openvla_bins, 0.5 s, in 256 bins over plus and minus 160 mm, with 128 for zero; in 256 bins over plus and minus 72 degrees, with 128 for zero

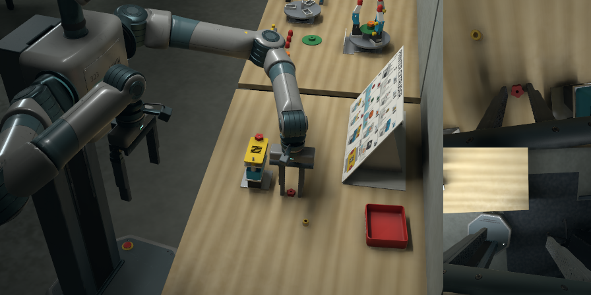R -190 68 1476, 5 78 63, -40 59 -70, 128. L 213 135 1921, 5 78 63, -98 -10 19, 42. Base. Camera 1333, -5 -78 -63

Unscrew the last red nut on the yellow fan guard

128 128 128 128 128 128 255 125 76 87 128 128 128 84 128 128 128
